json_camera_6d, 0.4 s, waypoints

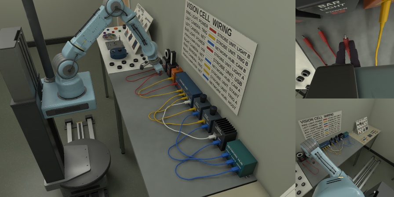R 74 -170 1579, 31 69 66, 33 57 -75, 10. Base. Camera 863, -1 -80 -61
{"arm": {"position": [0.074, -0.170, 1.579], "rotation": [0.890, -0.454, 0.049, 0.332, 0.569, -0.752], "gripper": 0.010}, "base": [0.000, 0.000, 0.000]}

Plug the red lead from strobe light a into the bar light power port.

{"arm": {"position": [0.097, -0.177, 1.589], "rotation": [0.901, -0.433, 0.015, 0.288, 0.573, -0.767], "gripper": 0.000}, "base": [0.000, 0.000, 0.000]}
